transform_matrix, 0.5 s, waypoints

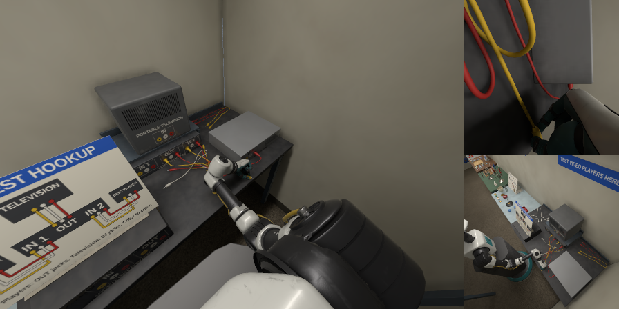R 379 -417 13, -53 -35 -77, 56 -83 0, 0, tips 16 37 123, 16 59 124, 7 45 63, -10 43 56, -22 42 51. Base. Head -38 45. Camera 66 -53 671, 54 -43 -72, -62 -79 1
matrix: 0.640 0.559 -0.528 0.379 0.435 -0.829 -0.351 -0.417 -0.634 -0.005 -0.774 0.013; gripper: 0.000; thumb: 0.016 0.037 0.123; index: 0.016 0.059 0.124; middle: 0.007 0.045 0.063; ring: -0.010 0.043 0.056; little: -0.022 0.042 0.051
base: 0.000 0.000 0.000
head: -0.667 0.790

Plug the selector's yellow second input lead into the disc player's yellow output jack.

matrix: 0.614 0.613 -0.498 0.377 0.474 -0.790 -0.388 -0.436 -0.631 0.002 -0.776 0.013; thumb: 0.017 0.046 0.121; index: 0.017 0.051 0.122; middle: 0.007 0.044 0.063
